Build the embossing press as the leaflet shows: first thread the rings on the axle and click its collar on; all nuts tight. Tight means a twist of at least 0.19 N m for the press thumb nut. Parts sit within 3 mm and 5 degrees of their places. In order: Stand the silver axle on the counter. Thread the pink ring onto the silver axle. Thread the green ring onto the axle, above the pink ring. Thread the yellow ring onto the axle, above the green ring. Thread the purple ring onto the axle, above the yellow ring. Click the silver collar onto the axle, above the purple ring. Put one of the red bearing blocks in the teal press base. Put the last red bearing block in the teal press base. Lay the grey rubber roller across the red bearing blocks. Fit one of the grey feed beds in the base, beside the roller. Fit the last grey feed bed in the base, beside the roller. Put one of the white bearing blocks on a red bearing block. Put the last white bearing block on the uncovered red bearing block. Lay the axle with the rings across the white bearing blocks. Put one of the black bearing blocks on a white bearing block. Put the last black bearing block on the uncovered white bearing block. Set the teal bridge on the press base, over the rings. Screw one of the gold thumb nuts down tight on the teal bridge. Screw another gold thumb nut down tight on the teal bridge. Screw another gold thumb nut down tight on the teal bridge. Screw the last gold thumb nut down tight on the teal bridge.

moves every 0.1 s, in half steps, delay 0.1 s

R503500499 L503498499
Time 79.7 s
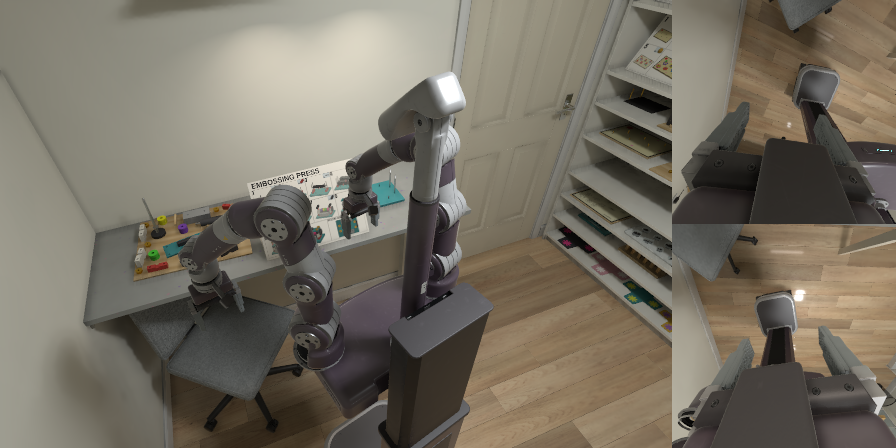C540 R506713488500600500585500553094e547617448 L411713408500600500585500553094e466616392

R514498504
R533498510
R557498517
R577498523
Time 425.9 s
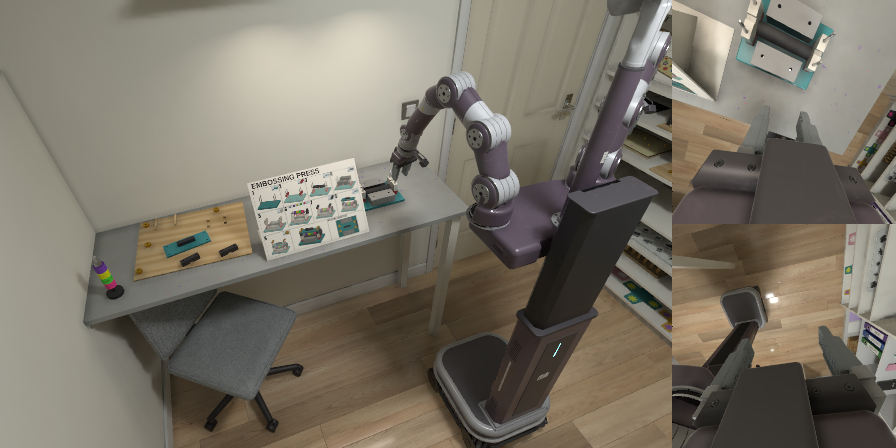C540 R744693582500600500594500533094e707599536 L548727579490597522583496555045e578616527

L507488408490484492503
L506488410490484492500
L506486411490484492503
L506486411490484492500
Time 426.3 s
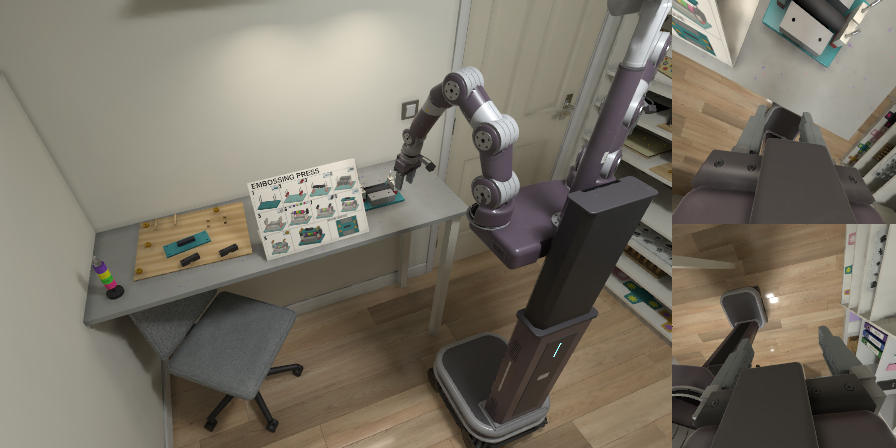C540 R744693582500600500594500533094e707599536 L550724560492599515576496565051e580611517

L506486411487484494503
L508486410487484494500
L508486412490484492503
L506484411490484492500
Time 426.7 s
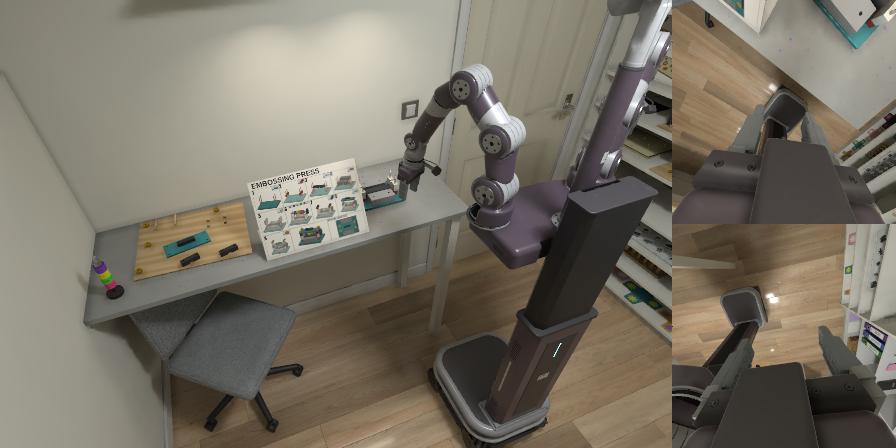C540 R744693582500600500594500533094e707599536 L552721541496600507567497574057e582606507

L506484416489484494500
L505490434491488495500
L503494459495492496500
L500496481
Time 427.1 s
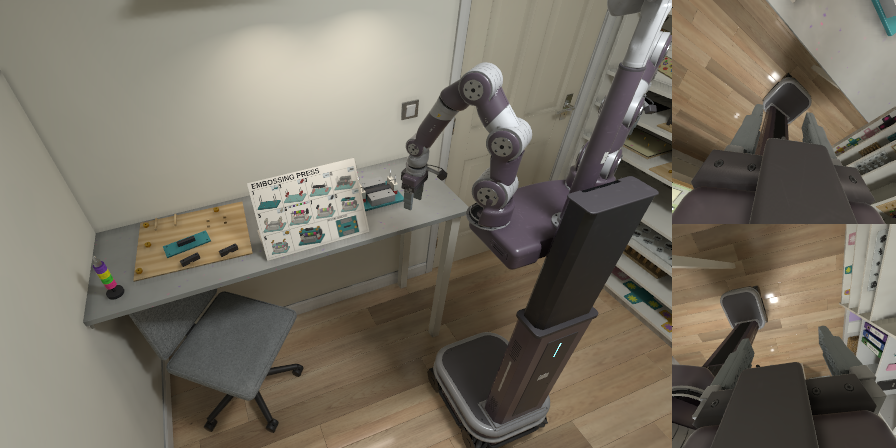C540 R745693582500600500594500533094e707599536 L553718525500600502559499581057e585604500

hold
hold
L501500498498500499500
hold
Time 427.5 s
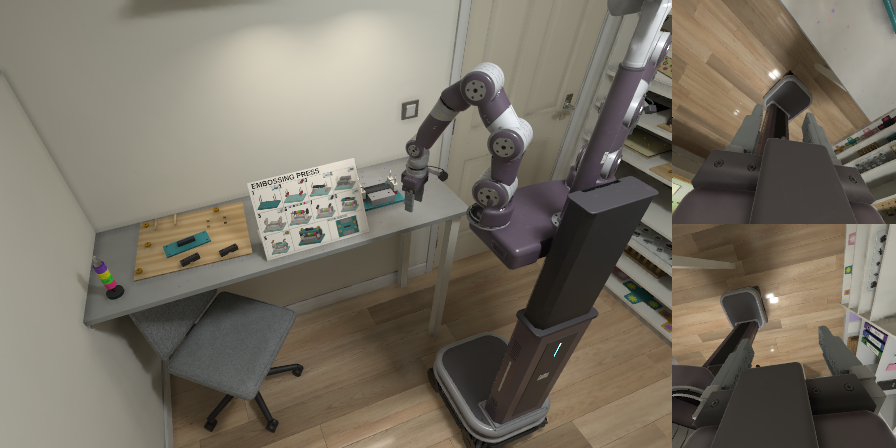C540 R744693582500600500594500533094e707599536 L553718524500600501558499581057e585604500

hold
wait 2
L498500499
hold
hold
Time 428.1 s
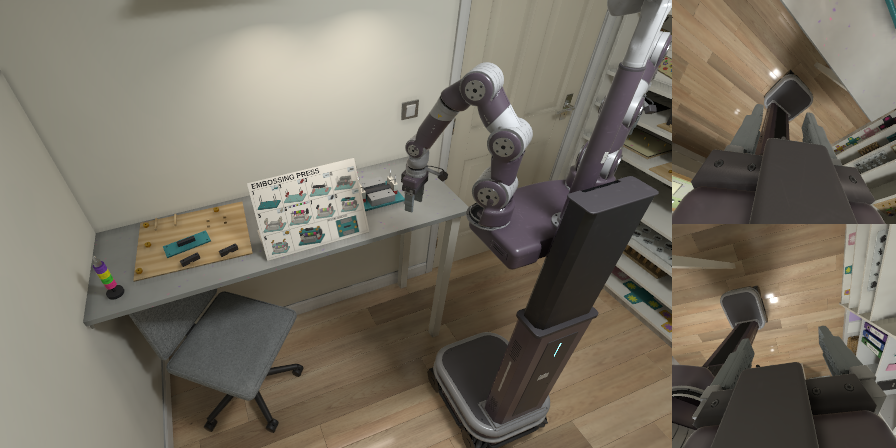C540 R744693582500600500594500533094e707599536 L553718524501600500558499581057e584604500

L501500498
B501503500
B502508500
B504514500
B506520500
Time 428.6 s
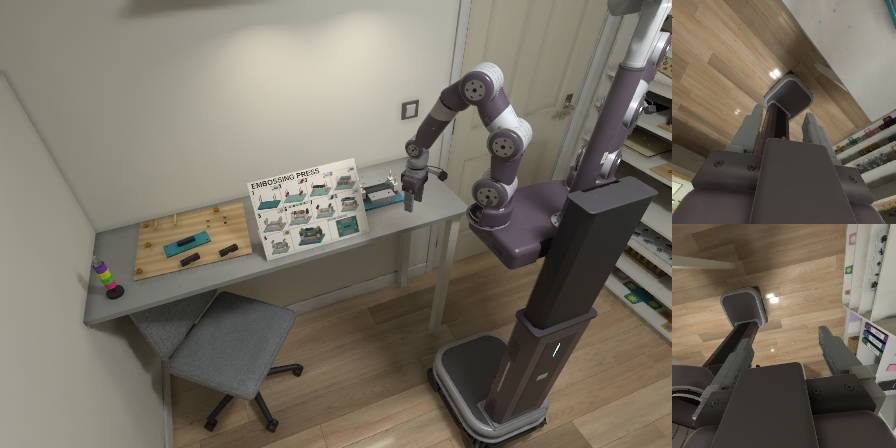C540 R743693582500600500594500533094e704599536 L551718523500600500558500581057e581604500

L492502499 B507526500
B509532500
B511537500
B512541500
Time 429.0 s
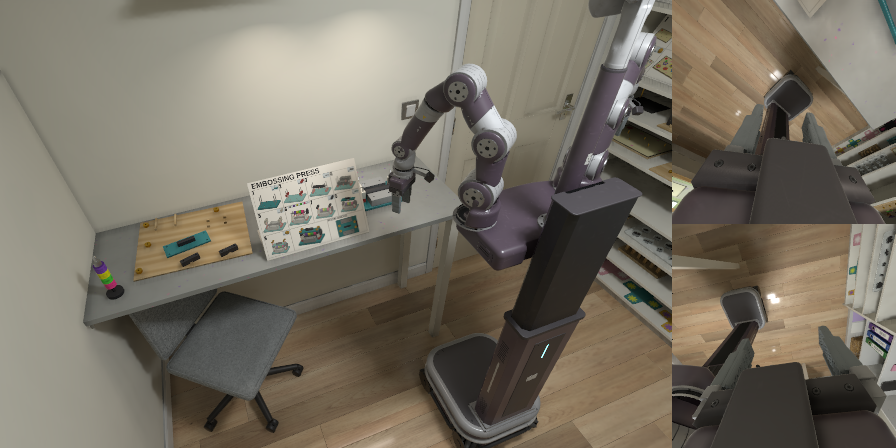C540 R729693581500600500594500533094e689599535 L538718523501600500558500581057e567604499

B512546501
B514550501
B515554500
B516558500
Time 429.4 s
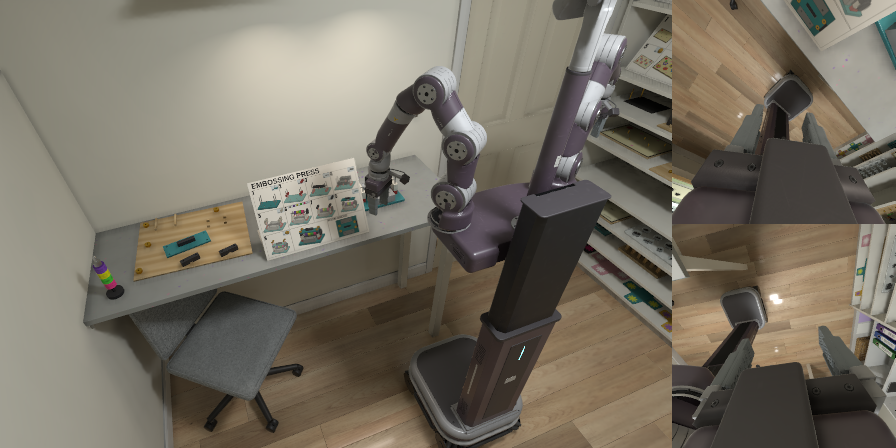C540 R708693579500600500594500533094e667599534 L516718521500600500558500581057e544604498

B517561500
B518564500
B519566501
B519568501
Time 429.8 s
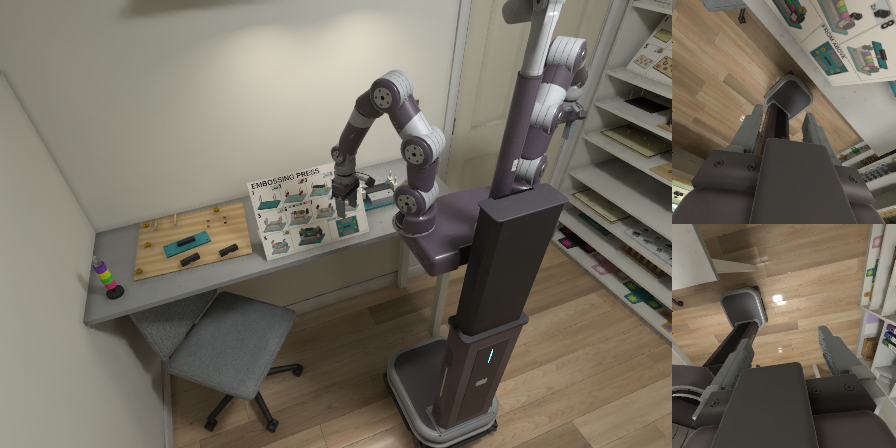C540 R679693578500600500594500533094e638599532 L488718519501600500558500581057e515604496

B519568500
B520570500
B520570500
B519569500
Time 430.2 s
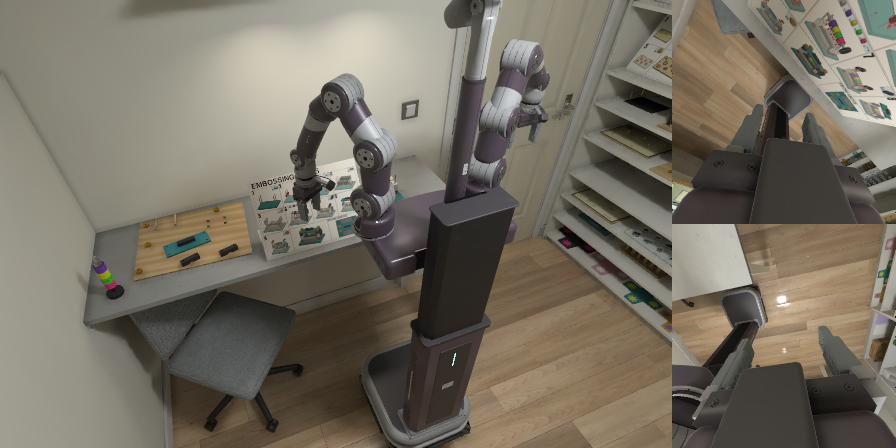C540 R647693576500600500594500534094e606599530 L456718517501600500558500581057e483604493

B519568501
B519568501
B519566500
B518563500
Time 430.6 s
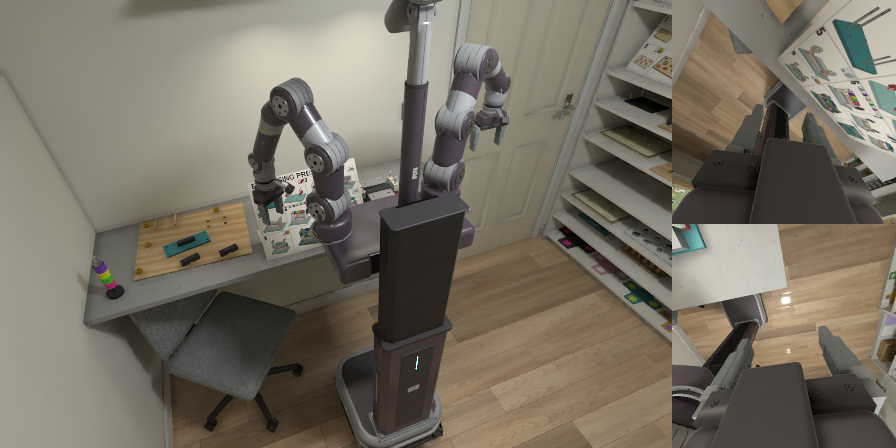C540 R616693573500600500594500534094e575599528 L424718515501600500558499581057e452604491

B517560500
B516557500
B515554501
B514549501
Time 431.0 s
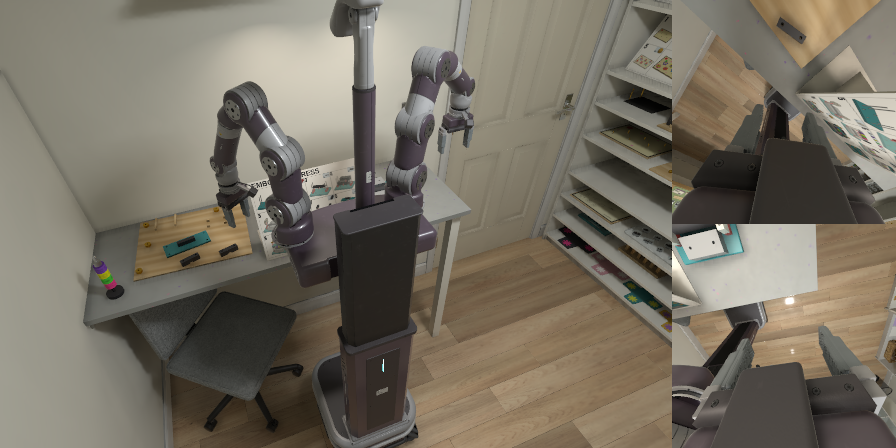C540 R588693572500600500594500534094e548599526 L397718513501600500558499581057e426604489

B512544500
B511540500
B510535500
B509530500
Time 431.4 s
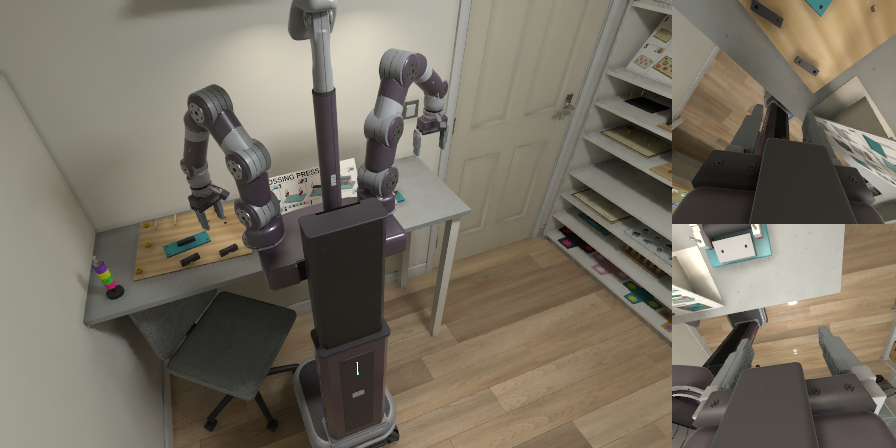C540 R568693570500600500594500534094e529599525 L377718511501600500558499582057e407604488

B507525500
B505519500
B504513500
B502507500
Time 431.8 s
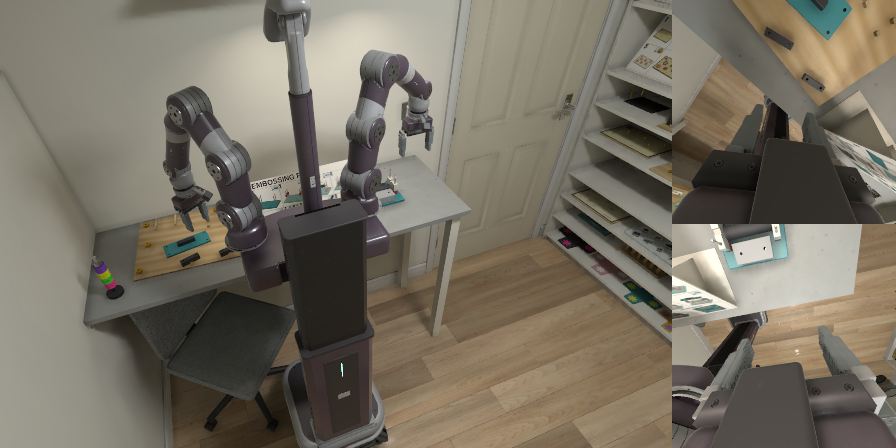C540 R557693570500600500594500534094e520599524 L366718510501600500558499582057e398604487

hold
hold
hold
hold
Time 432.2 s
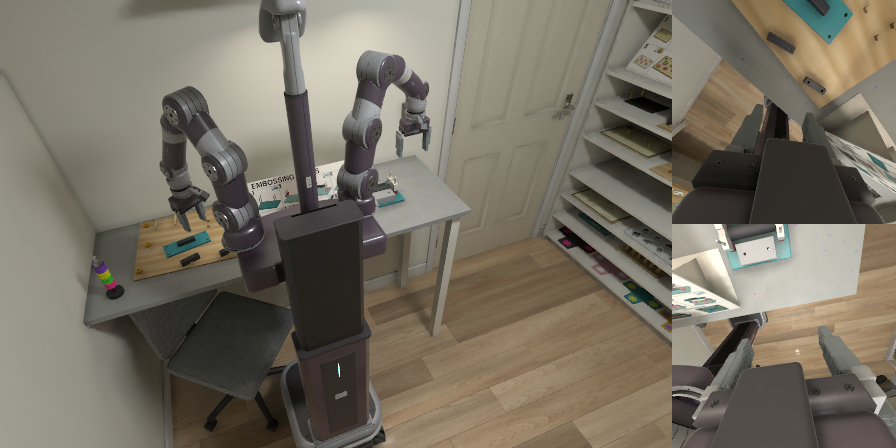C540 R557693570500600500594500534094e520599524 L366718510501600500558499582057e397604487

hold
hold
L484504497504496506500
L470510496506494513500
